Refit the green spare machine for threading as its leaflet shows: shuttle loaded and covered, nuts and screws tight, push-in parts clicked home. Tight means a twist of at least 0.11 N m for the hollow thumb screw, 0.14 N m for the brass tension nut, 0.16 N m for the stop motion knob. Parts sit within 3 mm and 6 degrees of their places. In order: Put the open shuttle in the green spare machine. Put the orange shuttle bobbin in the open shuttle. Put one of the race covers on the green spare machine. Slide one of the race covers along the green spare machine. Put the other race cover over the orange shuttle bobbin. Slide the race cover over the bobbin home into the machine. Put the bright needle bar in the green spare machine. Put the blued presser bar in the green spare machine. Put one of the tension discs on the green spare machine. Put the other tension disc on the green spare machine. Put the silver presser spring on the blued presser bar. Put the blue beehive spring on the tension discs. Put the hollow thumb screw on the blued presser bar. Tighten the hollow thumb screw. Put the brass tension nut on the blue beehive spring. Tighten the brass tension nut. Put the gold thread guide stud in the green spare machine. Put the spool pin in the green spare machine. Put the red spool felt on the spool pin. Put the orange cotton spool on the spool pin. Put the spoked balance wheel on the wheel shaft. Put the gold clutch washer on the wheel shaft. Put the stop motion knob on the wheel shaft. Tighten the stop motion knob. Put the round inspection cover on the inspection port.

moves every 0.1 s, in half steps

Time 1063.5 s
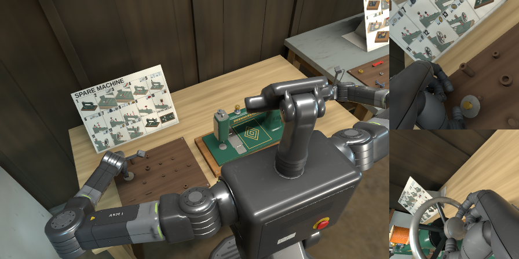C548 R582713479409500459461531586021t516522607i517571608m506545570r490541562l479540556e659672413 L403746416500600500537500407015t517474606i517431607m506457574r490460566l479461560e406671319

Rt498498500i502503500
Rt493499500i508501500
Rt487502500i512497500
Rt486503500i513495500
Rt490505500i508494500
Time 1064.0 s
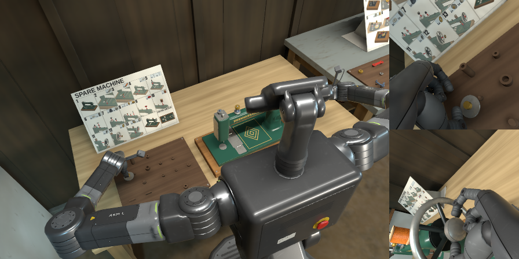C548 R582713479409500458461531586023t507521607i527572608m506545570r490541562l479540556e659672413 L403746416500600500537500407015t517474606i517431607m506457574r490460566l479461560e406671319

Rt498507499i502493499
Rt504509499i497492498
Rt506509499i495492498
Rt506506499
Rt507505499i496495498
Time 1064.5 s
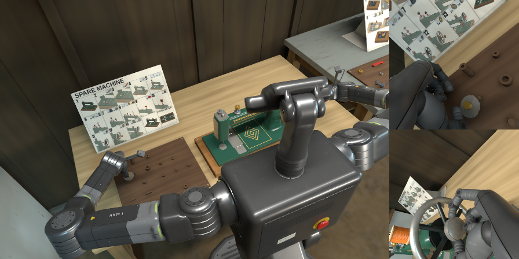C548 R582713479409500458461531586013t502528607i530565607m506545570r490541562l479540556e659672413 L403746416500600500537500407015t517474606i517431607m506457574r490460566l479461560e406671319

Rt508504499i495496498
Rt509504498i494496497
Rt509504497i493496497
Rt509504497i493495497
Rt509504497i494494497
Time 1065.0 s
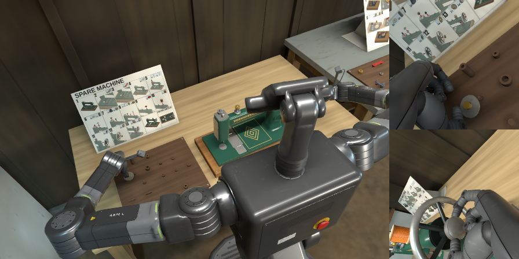C548 R582713479409500458461531586016t509526608i524569608m506545570r490541562l479540556e659672413 L404746416500600500537500407015t517474606i517431607m506457574r490460566l479461560e406671319

Rt508504497i495493497
hold
Rt502498500i498500500
Rt501496500i499504500
Rt500496500i501504500
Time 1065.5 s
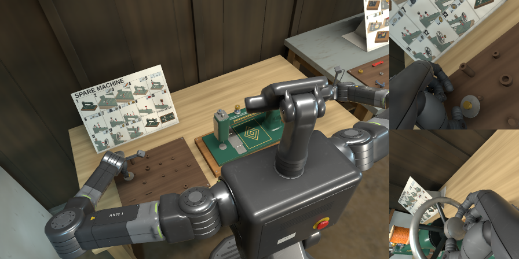C548 R582713479409500459461531586021t516522607i517572608m506545570r490541562l479540556e659672413 L403746416500600500537500407015t517474606i517431607m506457574r490460566l479461560e406671319

Rt495498499i505502499
Rt489500500i510499500
Rt485503500i513496500
Rt489504500i511494500
Rt495506499i505494499
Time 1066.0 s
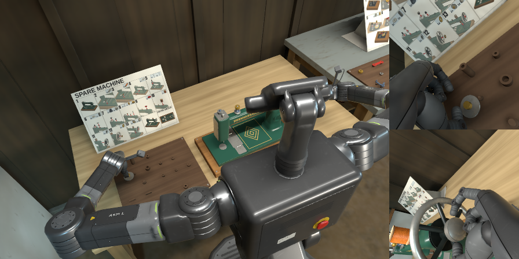C548 R582713479409500458461531586020t502522607i531571608m506545570r490541562l479540556e659672413 L403746416500600500537500407015t517474606i517431607m506457574r490460566l479461560e406671319

Rt502508499i499492499
Rt505510499i495491498
Rt506507499
Rt506506499i495495498
Rt507505499
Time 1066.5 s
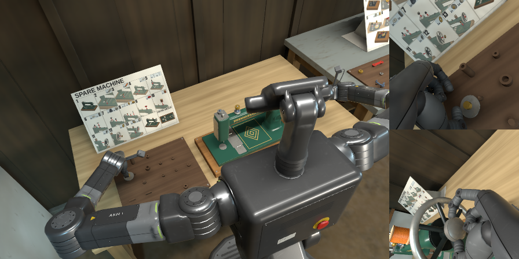C548 R582713479409500459461531586013t503527607i530566608m506545570r490541562l479540556e659672413 L403746416500600500537500407015t517474606i517431607m506457574r490460566l479461560e406671319

Rt508505498i494495497
Rt509504498i494495498
Rt510504497i493495497
Rt510504497i493494497
Rt509505497i494493497
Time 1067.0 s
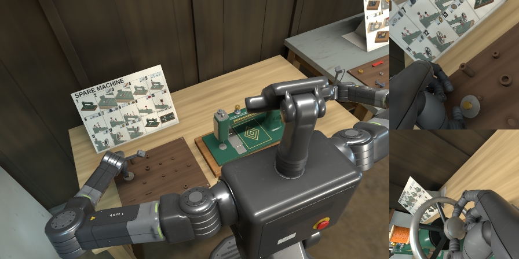C548 R582713479409500459461531586018t511525608i522571609m506545570r490541562l479540556e659672413 L404746416500600500537500407015t517474606i517431607m506457574r490460566l479461560e406671319

Rt507505497i496492497
Rt503498499i497499499
R498498500t501497499i498502499
Rt500496500i499504500
Rt497498500i503503500
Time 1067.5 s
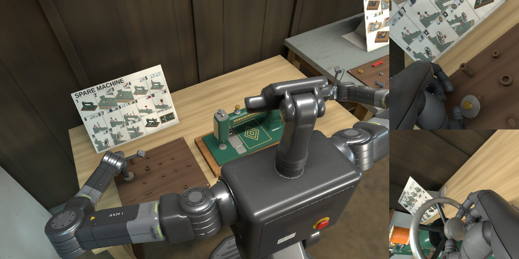C548 R582713479409500459461531586023t516521607i517573608m506545570r490541562l479540556e659672413 L403746416500600500537500407015t517474606i517431607m506457574r490460566l479461560e406671319

Rt492500500i509500500
Rt487502500i513497500
Rt486504500i513495500
Rt492505500i507494500
Rt499507499i501493499
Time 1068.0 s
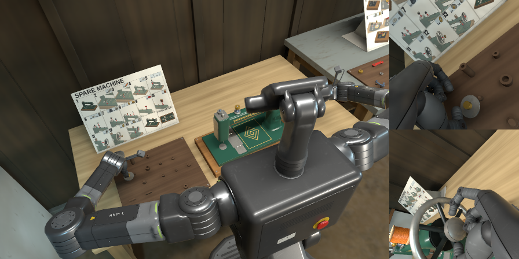C548 R582713479409500458461531586019t501523607i532569608m506545570r490541562l479540556e659672413 L403746416500600500537500407015t517474606i517431607m506457574r490460566l479461560e406671319

Rt505509499i496491498
Rt505509498i495492497
Rt506506499i496494498
hold
Rt506505499i496495498
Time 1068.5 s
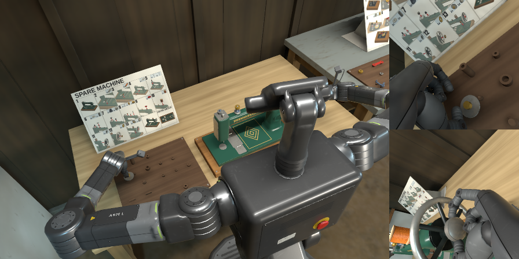C548 R582713479409500458461531586013t503527607i530565608m506545570r490541562l479540556e659672413 L403746416500600500537500407015t517474606i517431607m506457574r490460566l479461560e406671319

hold
Rt506505498i495495497
Rt506505498
Rt506505498i496494497
Rt506505498
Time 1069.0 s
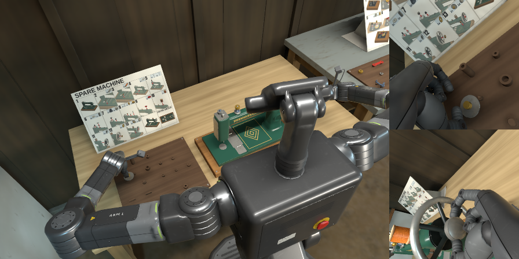C548 R582713479409500458461531586015t506526608i528568608m506545570r490541562l479540556e659672413 L404746416500600500537500407015t517474606i517431607m506457574r490460566l479461560e406671319

hold
Rt502504498i498496498
Rt499499499i500501499
Rt498496499i502504499
Rt500496500i500504500
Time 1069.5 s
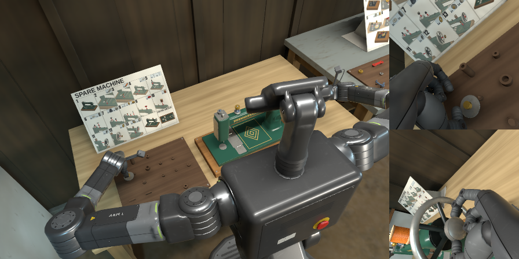C548 R582713479409500459461531586019t506524607i528570607m506545570r490541562l479540556e659672413 L403746416500600500537500407015t517474606i517431607m506457574r490460566l479461560e406671319

Rt504497500i496504500
Rt508498500i492503500
Rt510498500i491502500
Rt499500500i501500500
Rt501499500i498501500m500499503r500500502l500500501
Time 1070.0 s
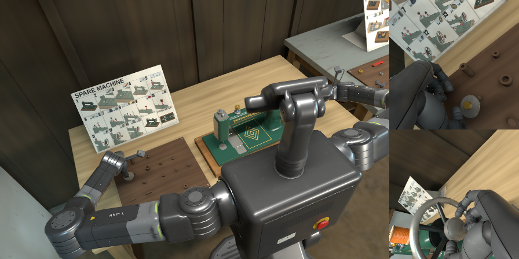C548 R582713479409500458461531586025t514520607i520574608m506545570r490541562l479540556e659672413 L403746416500600500537500407015t517474606i517431607m506457574r490460566l479461560e406671319

Rt503499499i497501500m500499504r500498503l500499503
Ri494501500m500499504r500499503
Rt503499500l500499502
R502500500r500500501
hold
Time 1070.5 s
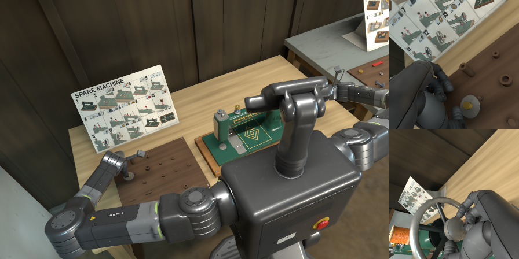C548 R582713479409500458461531586026t516519606i516575608m506544574r490540565l478539559e659672413 L403746416500600500537500407015t517474606i517431607m506457574r490460566l479461560e406671319

R502498500
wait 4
R502498500
hold
hold
hold
Rt501505500i501495500
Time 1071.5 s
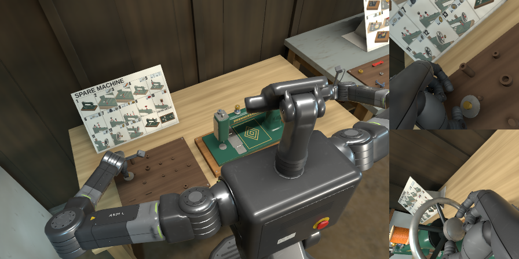C548 R582713479409500458461531586026t516519607i516575608m506544574r490540566l478539559e659672413 L403746416500600500537500407015t517474606i517431607m506457574r490460566l479461560e406671319

hold
Ri501495500
Rt500498500i500499500
Rt499500499i500497499m500500499r500500499
Rt500503498i501495498m500500497r500500497l501500497
hold
Rt501505499i501494498m500500497r500500497
Rm500500497r500500497l501501498
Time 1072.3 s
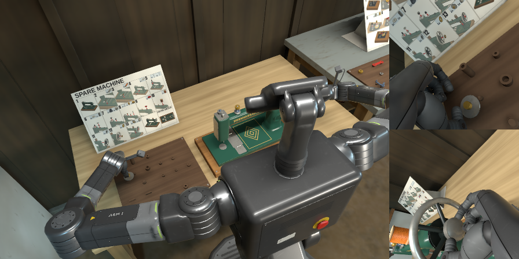C548 R582713479409500458461531586020t517522606i517571607m506544571r490540563l479539556e659672413 L403746416500600500537500407015t517474606i517431607m506457574r490460566l479461560e406671319

Ri500494498m500500497l501501498
Rm500500497r500500497l500500498
Rm500500497r500500497l500500498
hold
Rm500500497r500501498l500501498
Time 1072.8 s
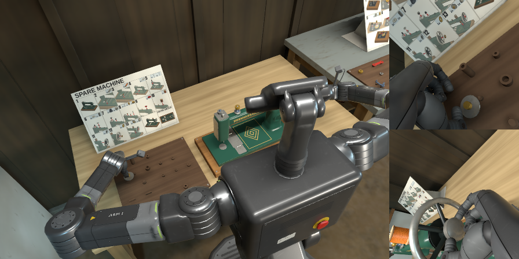C548 R582713479409500458461531586020t517522606i517571607m507544566r490540558l479540553e659672413 L403746416500600500537500407015t517474606i517431607m506457574r490460566l479461560e406671319

hold
hold
Rt500504499m500501498r500501499l500501499
hold
hold
Rr499501499l500501499
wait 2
Rt500503499i500498499m500500501r500499501l500499501
Rt500497500i500504500m500500502r501499503l500499502
Rt499497500i502505500m500500503l501499503
Rt494498500i507503500m500500503r500500503
